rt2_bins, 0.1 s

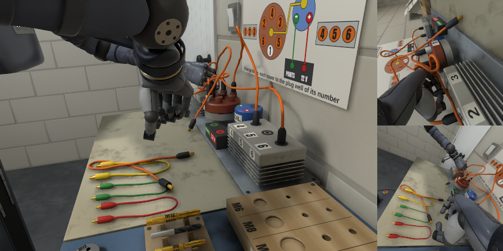R 391 -307 145, -16 6 -98, 34 94 0, 12, tips 17 28 106, 17 66 108, 7 43 74, -10 40 66, -21 39 60. L 649 134 108, 88 15 -45, -17 99 -1, 2, tips 17 -34 106, 18 -58 108, 7 -45 62, -10 -43 56, -22 -42 51. Base. Camera 372 -721 321, 18 91 -37, 98 -21 -6

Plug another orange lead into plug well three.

0 128 128 128 128 128 128 223 128 128 128 128 128 128 128 128 128 128 128 128 128 128 128 129 128 126 128 128 128 255 128 128 128 128 128 128 128 128 128 128 128 128 128 128 128 128 128 128
